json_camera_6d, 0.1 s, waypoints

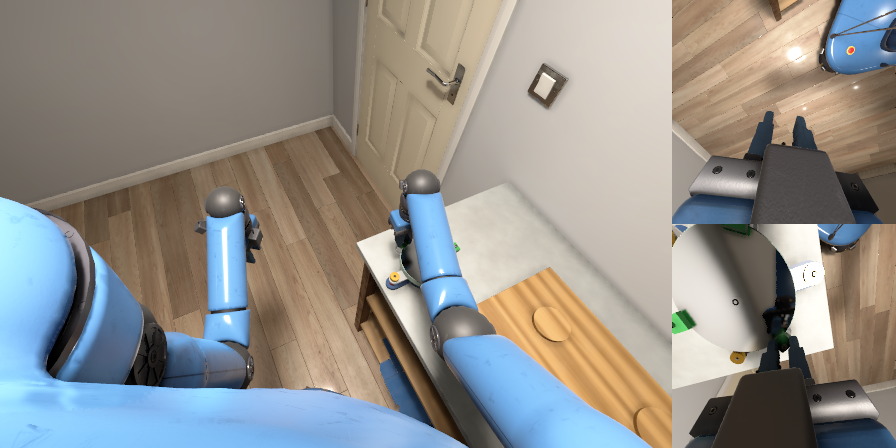R 186 43 883, 0 56 83, -95 25 -17, 17. L -225 76 856, 3 53 85, -21 83 -51, 30. Base. Camera 852, 0 -56 -83
{"right": {"position": [0.186, 0.043, 0.883], "rotation": [0.300, 0.792, -0.532, -0.954, 0.249, -0.167], "gripper": 0.017}, "left": {"position": [-0.225, 0.076, 0.856], "rotation": [0.977, 0.166, -0.135, -0.212, 0.833, -0.510], "gripper": 0.030}, "base": [0.000, 0.000, 0.000]}

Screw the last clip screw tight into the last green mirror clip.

{"right": {"position": [0.192, 0.023, 0.851], "rotation": [0.307, 0.790, -0.531, -0.952, 0.254, -0.171], "gripper": 0.017}, "left": {"position": [-0.225, 0.076, 0.856], "rotation": [0.977, 0.166, -0.135, -0.212, 0.833, -0.511], "gripper": 0.030}, "base": [0.000, 0.000, 0.000]}
